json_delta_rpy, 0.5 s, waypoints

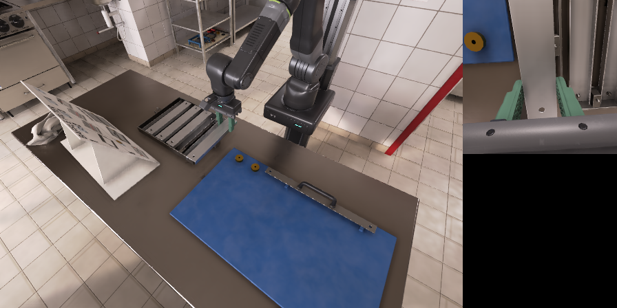R 468 -133 968, 0 1 -100, -1 -100 -1, 39. Base. Camera 923 223 1510, -51 -37 -78, -57 82 -2

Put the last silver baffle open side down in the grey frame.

{"arm": {"position": {"x": -36.7, "y": -93.9, "z": -15.9}, "rotation": {"roll": -0.4, "pitch": 0.0, "yaw": 0.0}, "grip": 0.27}, "base": {"forward": 0.0, "left": -0.3, "turn_left": 0.0}}
